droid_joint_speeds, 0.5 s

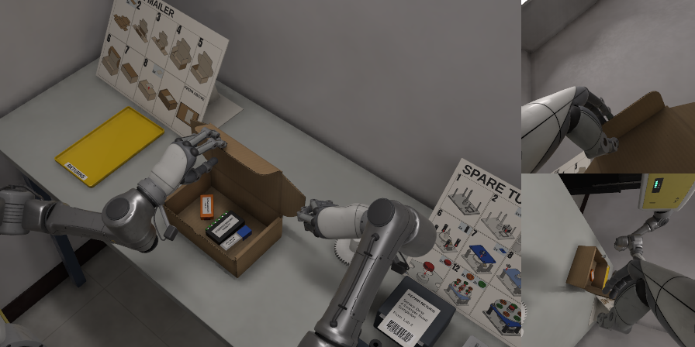R joints 45 37 -3 78 102 -97 -127, 718 -234 181, 54 62 -57, -76 66 0, 36, tips 14 25 134, 26 76 135, 7 77 135, -11 44 71. L joints 33 21 -55 107 -59 -65 82, 656 12 241, 92 -5 -39, -39 2 -92, 32, tips 15 -27 134, 26 -75 135, 5 -76 135, -11 -44 71. Torso joints 763. Base. Camera 61 -630 1202, 49 42 -76, 65 -76 0

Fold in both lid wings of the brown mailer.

[0.00, 0.00, 0.00, 0.00, 0.00, 0.00, 0.00, 0.66, 0.000, 0.000, 0.000, 0.000, 0.000, 0.000, 0.000, 0.000, 0.000, 0.000, 0.000, 0.000, 0.19, 0.17, 0.17, 0.66, 1.20, -0.36, -0.73, 0.71, 0.000, 0.000, 0.000, 0.000, 0.003, 0.000, 0.003, 0.001, 0.000, 0.000, 0.000, 0.000, 0.000, 0.000, 0.000, 0.000]
